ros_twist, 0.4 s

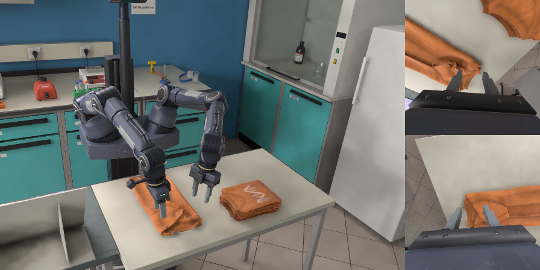R 661 -80 103, 2 13 -99, -100 0 -2, 50. L 651 89 111, 1 -14 -99, 88 46 -6, 47. Base. Camera 1613 -455 898, -79 44 -43, 46 89 6

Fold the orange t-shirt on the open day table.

right_twist: {linear: {x: 0.008, y: 0.011, z: -0.051}, angular: {x: 0.00, y: 0.02, z: 0.00}}
right_gripper: {position: 0.046}
left_twist: {linear: {x: 0.025, y: -0.014, z: -0.060}, angular: {x: 0.02, y: -0.06, z: -0.70}}
left_gripper: {position: 0.047}
cmd_vel: {linear: {x: 0.000, y: 0.000}, angular: {z: 0.000}}
